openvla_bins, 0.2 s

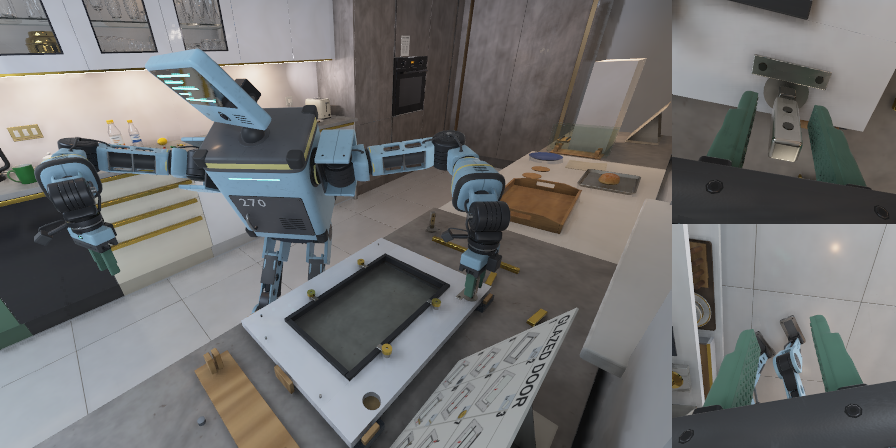R -603 115 797, 5 88 47, -89 -17 42, 40. L 360 166 787, 5 88 47, 73 -35 58, 40. Base. Camera 610, -5 -88 -47

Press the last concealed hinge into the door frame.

128 128 128 128 128 128 93 127 111 118 128 128 128 93 128 128 128
